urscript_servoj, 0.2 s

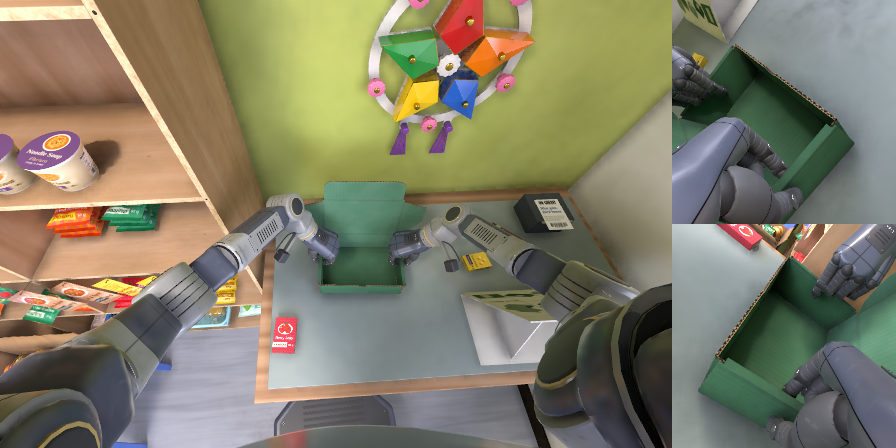R joints 51 47 -99 45 106 -55 -101, 452 -226 894, -1 1 -100, 15 99 1, 0, tips 16 35 123, 17 54 123, 7 44 57, -10 43 57, -22 42 51. L joints 0 43 -56 35 68 -63 -93, 477 0 909, 10 14 -98, 35 92 17, 0, tips 18 -38 124, 16 -57 124, 7 -45 62, -10 -43 55, -22 -42 51. Torso joints 840. Base. Head -6 57. Camera 96 -5 1688, 54 -6 -84, -10 -99 0
servoj([0.8842, 0.8177, -1.7199, 0.7915, 1.8513, -0.9659, -1.7556]) # right
rq_move(255) # right
set_thumb([0.016, 0.035, 0.123]) # right
set_index([0.017, 0.054, 0.123]) # right
set_middle([0.007, 0.044, 0.057]) # right
set_ring([-0.010, 0.043, 0.057]) # right
set_little([-0.022, 0.042, 0.051]) # right
servoj([-0.0015, 0.7457, -0.9803, 0.6115, 1.1793, -1.1030, -1.6298]) # left
rq_move(255) # left
set_thumb([0.018, -0.038, 0.124]) # left
set_index([0.016, -0.057, 0.124]) # left
set_middle([0.007, -0.045, 0.062]) # left
set_ring([-0.010, -0.043, 0.055]) # left
set_little([-0.022, -0.042, 0.051]) # left
set_torso([0.840])
set_base([0.000, 0.000, 0.0000])
set_head([-0.1002, 0.9989])

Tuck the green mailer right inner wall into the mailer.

servoj([0.8694, 0.8108, -1.7082, 0.7522, 1.8574, -0.9839, -1.7708]) # right
set_thumb([0.016, 0.034, 0.123]) # right
set_index([0.017, 0.055, 0.123]) # right
set_middle([0.007, 0.044, 0.059]) # right
set_ring([-0.010, 0.043, 0.056]) # right
set_little([-0.023, 0.042, 0.050]) # right
servoj([0.0030, 0.7448, -0.9840, 0.6166, 1.1710, -1.1127, -1.6213]) # left
rq_move(254) # left
set_thumb([0.019, -0.038, 0.124]) # left
set_index([0.016, -0.057, 0.123]) # left
set_middle([0.007, -0.044, 0.063]) # left
set_ring([-0.010, -0.043, 0.056]) # left
set_little([-0.022, -0.041, 0.051]) # left
set_torso([0.838])
set_base([0.000, 0.000, 0.0001])
